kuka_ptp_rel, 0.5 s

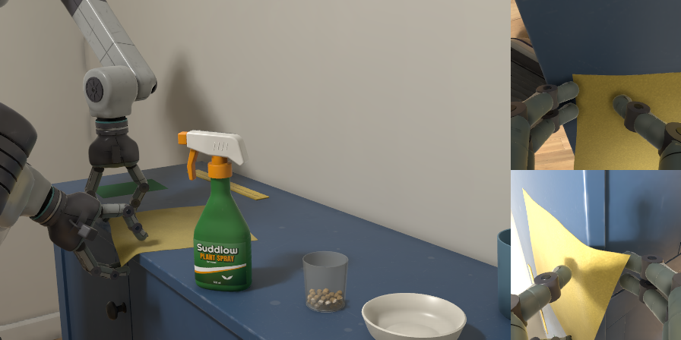R joints 77 -9 -127 105 2 -68 -76, 319 274 799, 53 57 -62, -43 -45 -78, 45, tips 0 -32 145, 12 30 146, -12 30 146. L joints 26 119 -63 133 -97 41 55, 231 438 817, 0 0 -100, 87 50 0, 32, tips 0 25 145, 12 -24 147, -12 -24 146. Torso joints 236. Camera 762 -748 1191, -21 95 -23, 98 21 -2

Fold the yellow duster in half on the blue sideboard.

R: PTP_REL {A1 0.05, A2 0.01, A3 0.01, A4 0.32, A5 0.04, A6 -0.28, A7 0.01}
R: GRIP(36.7)
R: SET_thumb({thumb_x 0.0, thumb_y 4.4, thumb_z 0.0})
R: SET_index({index_x 0.0, index_y -4.5, index_z 0.1})
R: SET_middle({middle_x 0.0, middle_y -4.5, middle_z 0.1})
L: PTP_REL {A1 0.02, A2 -0.23, A3 0.21, A4 -0.55, A5 0.53, A6 0.19, A7 -0.59}
L: GRIP(22.4)
L: SET_thumb({thumb_x 0.0, thumb_y -3.8, thumb_z 0.1})
L: SET_index({index_x 0.0, index_y 5.5, index_z 0.0})
L: SET_middle({middle_x 0.0, middle_y 4.8, middle_z -0.1})
